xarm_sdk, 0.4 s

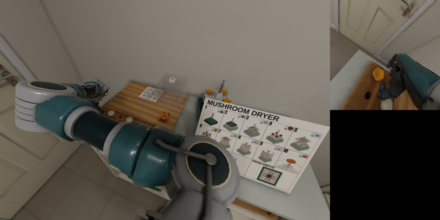R 654 -403 69, -1 0 -100, 100 -2 -1, 31, tips 16 15 107, 16 79 108, 6 44 74, -10 40 66, -22 39 60. Base. Head -68 45. Camera 86 -79 612, 26 -65 -71, -93 -37 0
arm.set_servo_cartesian([654.3, -403.0, 69.0, -179.5, 0.2, 89.0])
arm.set_gripper_position(275)
arm.move_thumb(16.0, 15.3, 107.1)
arm.move_index(15.7, 78.9, 108.0)
arm.move_middle(6.2, 43.8, 74.2)
arm.move_ring(-9.8, 40.3, 66.0)
arm.move_little(-21.6, 39.0, 59.8)
base.move(0.0, 0.0, 0.0)
head.move(-68.0, 45.0)

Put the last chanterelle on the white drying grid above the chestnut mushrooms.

arm.set_servo_cartesian([662.1, -394.4, 65.4, -179.7, 0.4, 89.1])
arm.set_gripper_position(280)
arm.move_thumb(15.6, 14.8, 107.7)
arm.move_index(15.5, 79.0, 108.0)
arm.move_middle(6.3, 43.8, 73.7)
arm.move_ring(-9.9, 40.7, 65.8)
arm.move_little(-21.4, 39.1, 59.9)
